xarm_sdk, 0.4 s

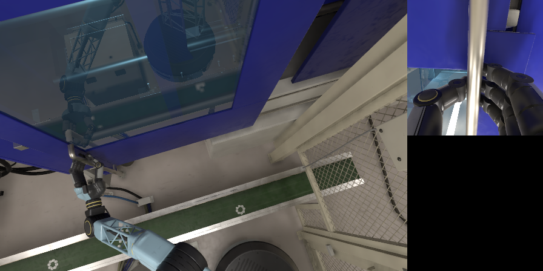R 1106 -245 1100, 71 -70 0, 70 71 0, 0, tips 0 -15 175, 30 5 176, 0 6 176, -30 5 176. Camera 564 -317 2203, 13 -22 -97, -88 -47 -1
arm.set_servo_cartesian([1106.4, -244.6, 1100.3, -30.1, 89.7, -74.7])
arm.set_gripper_position(0)
arm.move_thumb(0.0, -14.7, 175.0)
arm.move_index(30.3, 5.0, 175.5)
arm.move_middle(0.0, 5.7, 175.8)
arm.move_ring(-30.3, 5.0, 175.7)

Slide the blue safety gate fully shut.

arm.set_servo_cartesian([1100.9, -240.2, 1100.0, -172.5, 89.8, -217.5])
arm.move_thumb(0.0, -15.6, 174.9)
arm.move_index(30.3, 6.2, 175.7)
arm.move_middle(0.0, 6.8, 176.0)
arm.move_ring(-30.3, 6.2, 175.8)
